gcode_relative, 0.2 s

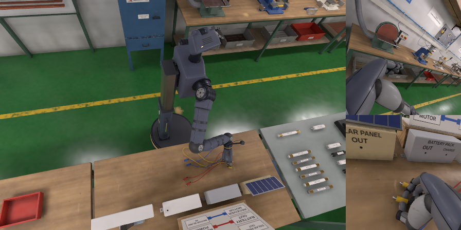R 272 -589 0, 33 -27 -90, -50 -86 8, 1, tips 18 34 106, 19 56 108, 6 43 68, -10 40 61, -21 39 55. L 477 448 362, 96 -6 -29, -8 -99 -8, 96, tips 15 12 123, 21 -106 124, 4 -106 125, -13 -107 122, -28 -104 102. Base. Camera -349 -774 1310, 19 45 -87, 97 -24 8

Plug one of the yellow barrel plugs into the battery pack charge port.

T1 G91 G1 X-0.4 Y0.7 Z18.4 A0.0 B0.0 C0.0 S0.0
T1 M100 (thumb) -0.3 -3.5 1.9
T1 M100 (index) -0.7 1.6 2.0
T1 M100 (middle) 0.0 0.0 -0.9
T1 M100 (ring) 0.1 0.4 -1.2
T1 M100 (little) -0.1 0.6 -1.3
